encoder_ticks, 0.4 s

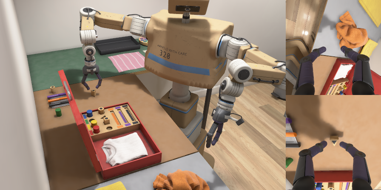R joints 116 70 -122 122 -78 2 -3, 297 -420 62, 0 0 -100, -79 61 0, 34, tips 0 -25 146, 0 25 147. L joints 94 60 -79 115 -84 -14 -42, 452 351 147, 43 -4 -90, 89 -10 44, 40, tips 0 28 146, 0 -28 147. Torso joints 462. Base. Camera 1283 555 905, -70 -45 -55, -54 84 1
3365,2846,658,3434,1164,2065,2015,34,0,-25,146,0,25,147,3116,2727,1147,3360,1089,1891,1568,40,0,28,146,0,-28,147,462,0,0,2048

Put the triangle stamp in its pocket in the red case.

3352,2847,671,3429,1160,2064,2161,34,0,-25,146,0,25,147,3115,2727,1147,3360,1089,1891,1568,40,0,29,146,0,-28,147,462,0,0,2048
